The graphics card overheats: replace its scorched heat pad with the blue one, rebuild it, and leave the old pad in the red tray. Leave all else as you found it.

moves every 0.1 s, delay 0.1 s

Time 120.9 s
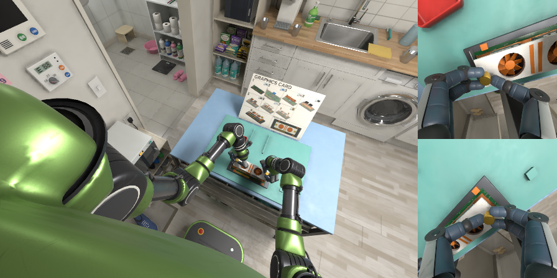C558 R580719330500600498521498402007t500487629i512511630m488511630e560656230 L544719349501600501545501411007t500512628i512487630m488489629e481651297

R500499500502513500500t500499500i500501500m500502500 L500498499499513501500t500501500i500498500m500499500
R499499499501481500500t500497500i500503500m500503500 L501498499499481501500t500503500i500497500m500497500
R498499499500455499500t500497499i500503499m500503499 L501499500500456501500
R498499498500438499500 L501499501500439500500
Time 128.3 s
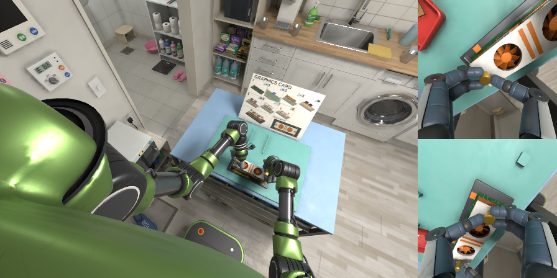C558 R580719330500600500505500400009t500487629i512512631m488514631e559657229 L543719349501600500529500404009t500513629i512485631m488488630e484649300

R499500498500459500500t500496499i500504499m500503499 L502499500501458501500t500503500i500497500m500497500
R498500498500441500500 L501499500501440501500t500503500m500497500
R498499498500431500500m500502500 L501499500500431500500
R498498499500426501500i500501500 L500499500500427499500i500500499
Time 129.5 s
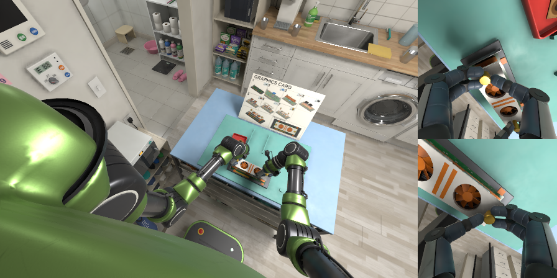C558 R579719329500600501599500516010t500486630i512513631m488514631e568650251 L544719350500600500592500540010t500513630i512486631m488487631e469656280

R500500500499563500500t500504497i500496498m500496498 L500500497500563500500t500494496i500505497m500504497
R500500501500571500500t500506495i500494497m500493496 L500499498500571499500t500492495m500504497
R501499501501575500500 L500499498500574499500i500505497
R501499500501575500500t500507496i500495498m500494497 L499498498499575499500
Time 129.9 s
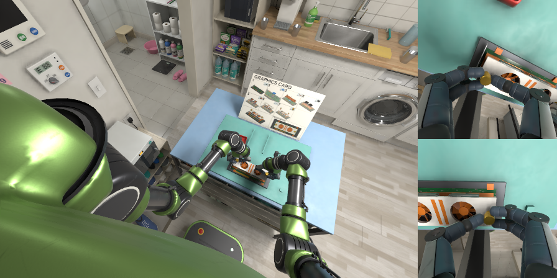C558 R579719330501600499581499442008t500487629i512512630m488512630e564654239 L544719349499600501593501464008t500513628i512487630m488488629e474654288

R501498500501572500500 L499498498499572499500t500494497
R501498500502568500500t500506497i500496499m500496499 L499498498499568500500i500505498m500503499
R501498500502552499500t500502499i500499499m500498499 L499498498499552500500t500498499i500502499m500501500
R500498500502532499500t500499500i500501500m500501500 L499498498499532500500t500501500i500499500m500499500
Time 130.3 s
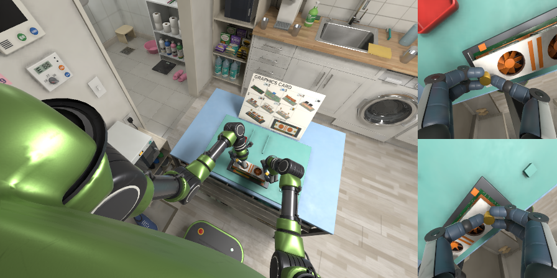C558 R580719330499600499515499401008t500487629i512512630m488512630e560656230 L544719349501600501539500408008t500512628i512486630m488488630e482650298

R499499499502499499500t500498500i500502500m500502500 L500498499499499500500t500502500i500498500m500498500
R499499499501470499500t500497500i500503500m500503500 L501499500500469501500t500503500i500498500m500497500
R498499498500447500500m500502499 L501499500500446501500
R498499499500434500500 L501499500500434500500
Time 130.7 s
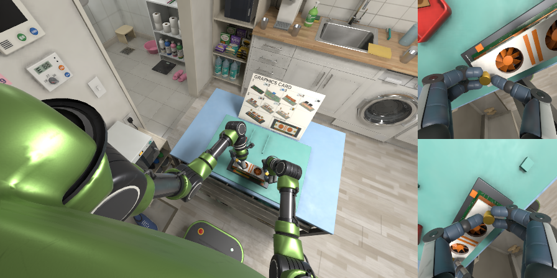C558 R580719330501600499534499406014t500484629i512515630m488515630e560656231 L544719349500600500557500418014t500515628i512484631m488485630e480651296

R498499499500428501500 L501499500501428500500m500500499
R498499499501425501500 L500500501501426500500
R499499499500426501500t500499500i500501500 L500499501501426499500t500501500
R499498498500429501500m500501501 L500499501501429499500m500499501
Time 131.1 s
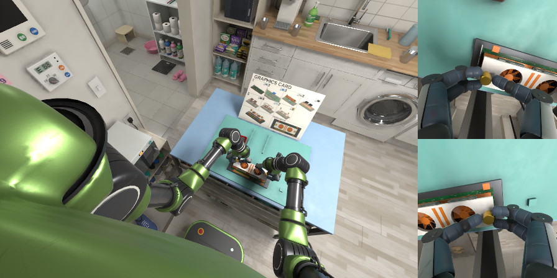C558 R579720329502600500594499465015t500483629i512516630m488516630e565654242 L544719350498600499599502489014t500516629i512484631m488485629e472655286

R499498498499436501500t500504501i500495500m500496501 L500499501502436499500t500496501i500505500m500503501
R499498498499454501500i500495500 L501499501502454499500t500496501
R499499498499477501500m500495500 L501499500502477499500i500505500m500504501
R500499499499510500500t500501500i500499500m500499500 L500499499501510499500t500502500i500500499m500505500
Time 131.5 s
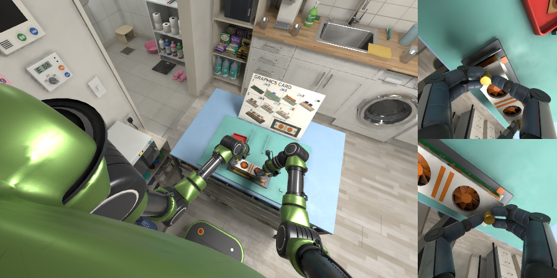C558 R579719329500600501597500524010t500486630i512513631m488513631e568650252 L544719350500600499588501547010t500514630i512486631m488486631e469656280

R500500500499538500500t500503497i500498498m500498498 L500499498501538500500t500498498i500502498m500502499
R500500500499558500500t500506496i500496497m500496497 L500499497501558500500t500495497i500505498m500503498
R500500500500568500500t500508495i500494497m500494497 L500499498500568499500t500491495i500507497m500503497
R500499501500573500500t500507496i500495498 L500499498500573499500
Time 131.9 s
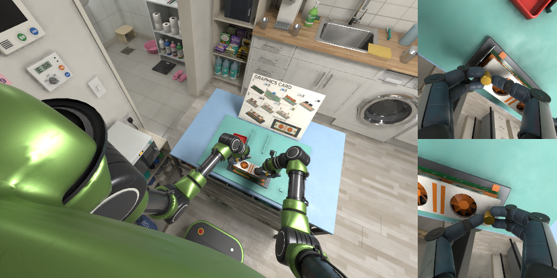C558 R579720329501600499595499469008t500487629i512512630m488513630e566653244 L544719349499600501600501494008t500513629i512487630m488489630e471655284

R500498500501575500500 L500498498499575499500
R501498500502574500500 L499498498499574499500m500503499
R501499500502570500500 L499498498499571499500
R501498500502559500500t500504498i500497499m500498499 L499498498499559500500t500496498i500504498m500502499
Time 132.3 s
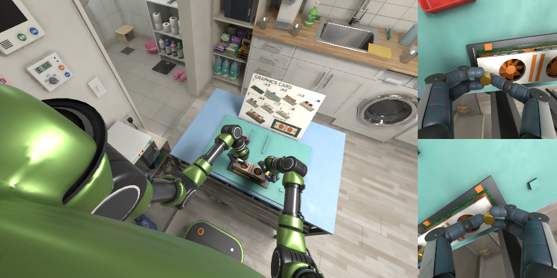C558 R580719330500600498538498407008t500487629i512512630m488512630e561656232 L544720349501600501559501419008t500513629i512487630m488489630e479652295

R500498500502540499500t500501500i500499500m500499500 L500498498499540500500t500499500i500501500m500501500
R500499500502513499500t500499500i500502500m500502500 L500498499499513501500t500502500i500499500m500499500
R499499499501481499500t500497500i500503500m500503500 L501498499499481501500t500503500i500498500m500497500
R499499499500456500500t500497499i500503499 L501499500500455501500t500503499i500498499m500497499
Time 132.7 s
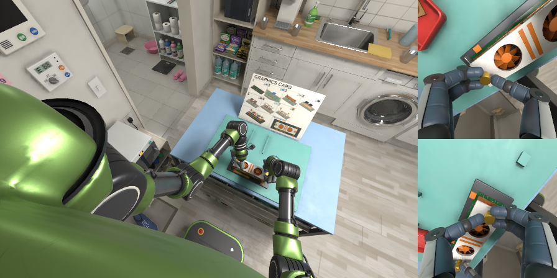C558 R580719330500600500513500401011t500486629i512514630m488514630e560656229 L544719349501600500537500407011t500514629i512485631m488487630e483650299

R498499498500439500500m500502500 L501499500500438501500m500498499
R498499499501430500500t500498500 L501500500500430500500i500498500m500499499
R498499499501426501500t500499500i500501500 L500499500500426500500t500501500i500499500
R499498499501425501500 L500499500501425500500
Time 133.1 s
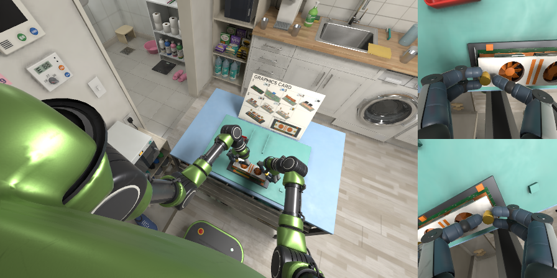C558 R579720329501600500578499438016t500483629i512516630m488516630e563655237 L544719349499600500591501459015t500516628i512483630m488485629e475654289

R499498498500427501500i500501501m500501500 L500499501501427500500
R499498498499431501500t500501501i500499501m500498500 L500499501502431499500t500500501i500501500m500500501
R499499498499446501500t500504501i500496501m500495500 L500499501502446498500t500497501i500505500m500503501
R499499498499466501500i500495500 L501499501502466498500
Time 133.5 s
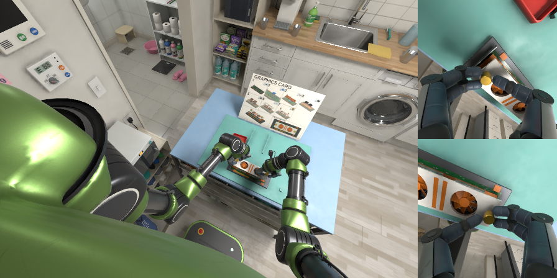C558 R579719329500600501599500514014t500484629i512515631m488515631e568651250 L544719350499600499592501538015t500516629i512484630m488485630e469656281

R500499499499498500500t500505500i500495500m500501500 L500499500502498499500t500496500i500505500m500504500
R500499500499528500500t500505500i500500499m500501500 L500499498501528500500t500495500i500499500m500500501
R500500500499552499500t500502498i500498498m500497498 L500499497501551500500t500499500i500501499m500501500
R500500500500565500500t500504496i500496497m500494497 L500499497500565500500t500497498i500503498m500502499
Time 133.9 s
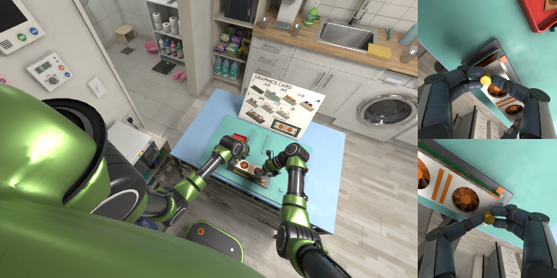C558 R579719329500600500600500497010t500487630i512514631m488514631e567652248 L544719350499600500598501522010t500513630i512485631m488487631e470656282

R501499501500572500500t500506495i500494497m500492497 L500500497500572500500t500495496i500506497m500504498
R501499500501575500500 L500499498500575499500t500493495i500507497m500505497
R501498500501575500500t500507496 L499498498499575499500
R501498500501572500500m500495498 L499498498499572499500m500504498
